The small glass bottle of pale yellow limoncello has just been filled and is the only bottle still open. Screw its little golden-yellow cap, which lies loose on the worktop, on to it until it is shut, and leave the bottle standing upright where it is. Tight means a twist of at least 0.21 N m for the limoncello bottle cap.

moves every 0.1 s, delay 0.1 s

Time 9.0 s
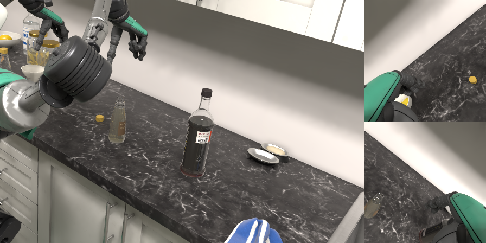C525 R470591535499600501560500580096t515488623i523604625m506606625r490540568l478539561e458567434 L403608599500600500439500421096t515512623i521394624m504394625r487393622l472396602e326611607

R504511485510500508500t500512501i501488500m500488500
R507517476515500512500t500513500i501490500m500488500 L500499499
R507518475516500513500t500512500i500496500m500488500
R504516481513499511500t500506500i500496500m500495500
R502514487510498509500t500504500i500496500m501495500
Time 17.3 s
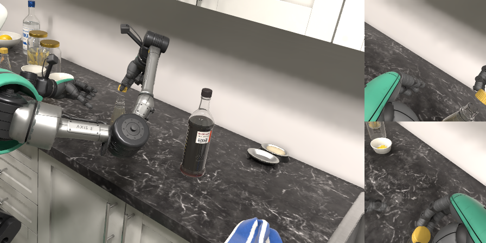C525 R468627575454588490514518597021t515528624i524564625m506564625r490543556l478542551e480626486 L444642573590542509509502400096t515512623i521394624m504394625r487393622l472396602e341644597

R499500500 L521527497499498497500e509520485
L516521499
L510513501
L504506501
hold
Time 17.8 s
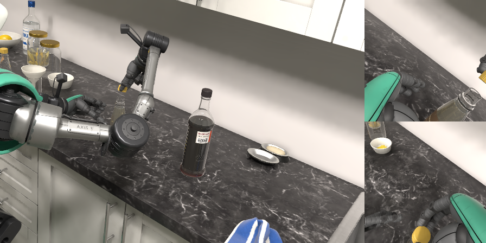C525 R468627575454588490514518597021t515528624i524564625m506564625r490543556l478542551e480626486 L452652573592538512513500401096t515512623i521394624m504394625r487393622l472396602e345653591

hold
L500499500
hold
hold
L500499500
hold
L500499500
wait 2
R499501499 L504501500t500496501i500505501m500505500r500505500l500503502
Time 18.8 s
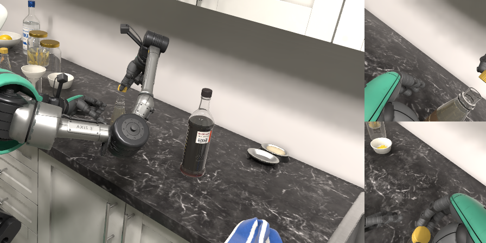C525 R468627575454588490514518597021t515528624i524564625m506564625r490543556l478542551e480626486 L452652573592538512512500401096t515512623i521394624m504394625r487393622l472396602e345653591

R499502497 L510502500
R498503496 L516503499t500496501i500505501m500505500r500505500l500503502
R498503497 L519504500t500495500i500504500m500505500r500505500l500504502
L521505501t500491502i500504501m500502500
L520504501t500498500i500501500m500502500r500502500l500501500e514496495
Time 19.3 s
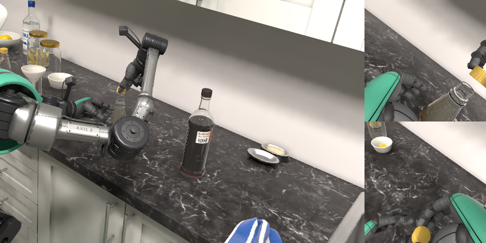C525 R468628574454588490514518597021t515528624i524564625m506564625r490543556l478542551e481627484 L460654573592538512513500401088t515505624i521402626m504401625r488401622l472401605e349654588

L515503500t500495501i500502500m500502500l500501500
L509502500t500488501i500506501m500504500
L503501500t499500500i500499500m500501500
Lt500506499m500499500l501502501
hold
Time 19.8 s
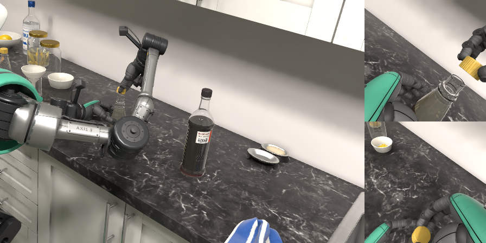C525 R468628574454588490514518597021t515528624i524564625m506564625r490543556l478542551e481627484 L466655574592538512512500401078t515498626i521405626m504404625r488402622l472402605e354653586

hold
R500501500 Lt500500499i500501499m500503500r500503500l500510503
R500502500 Lt500493500i500507500m500509500r500508500l500517503
R500503500 Lt500489500i500511500m500512500r500512500l500518502
R501503500 Lt500489500i500512500m500512500r500512500l500513500
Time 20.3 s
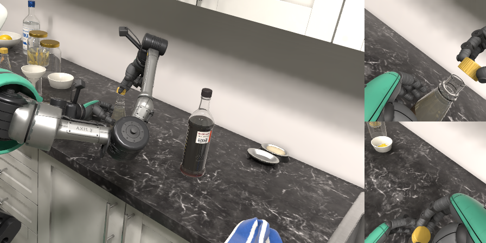C525 R468629574454588490514518597021t515528624i524564625m506564625r490543556l478542551e481627484 L465655574592538512512500401076t515499625i521407626m504409625r488408622l473418609e354653586

R501503501 Lt500490500i500510500m500512500r500512500l500512500
R500503501 Lt500490500i500511500m500512500r500512500l500505500
R500503501 Lt500490500i500512500m500512500r500512500l500505500
R500502501 Lt500490500i500512500m500498500r500512500l500503500
R500501500 Lt500500499i500503500m500501500r500504500l500497500
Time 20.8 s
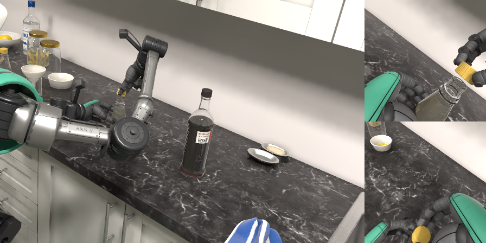C525 R468630574454588490514518597021t515528624i524564625m506564625r490543556l478542551e481628484 L465655574592538512513500401045t515485625i521426626m504425626r488427622l473431609e354653586

Lt500493499i500501499m500503499r500501500l500496500
Lt500485497i500504498m500506498r500503499
Lt500482497i500506498r500503499
Lm500505499
Lt500482497i500509499m500507499l500502500
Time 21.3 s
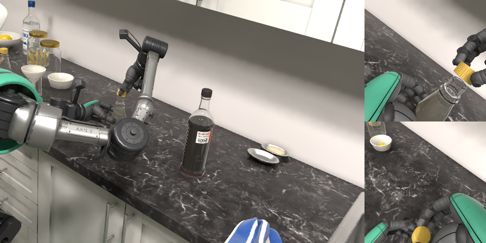C525 R468631574454588490514518597021t515528624i524564625m506564625r490543556l478542551e481628484 L466655573592538512512500401043t516484624i521427625m504424625r487427622l472428609e354653586

L500500500
hold
R501500501
R503501502501500500500
R503502502
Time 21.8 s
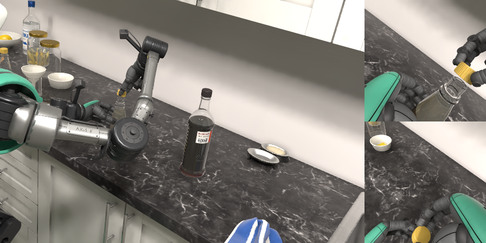C525 R468631575454588490514518597021t515528624i524564625m506564625r490543556l478542551e480628484 L465655574592538512512500401043t516484624i522428625m504425625r487427622l472430609e354653586

R502503500
R500504500
R500503500
R499502499
R498500498
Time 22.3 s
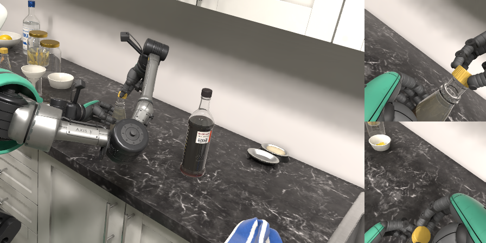C525 R469633575454588491514517598021t515528624i524564625m506564625r490543556l478542551e480628484 L466655573592538512512500401043t516484624i522428625m504425625r487427622l472430609e354653586

R498500498
R498500498i498492498
R498501499
R499502500
R500502500503500497500
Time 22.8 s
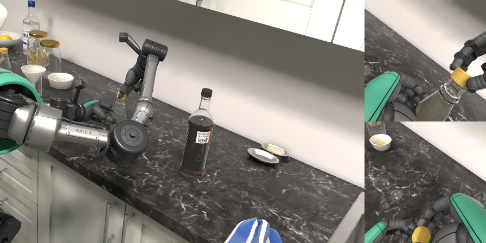C525 R468633574454588491514517598021t515528624i523564625m506564625r490543556l478542551e481629483 L465655573592538512512500401043t516484624i522428625m504425625r487427622l472430609e354653586

R499502499506500492500
R498503498509500489500e501508485
R498503498511500487500
R498503498509500489500t501513497m501496499
Rt501515496m501495499
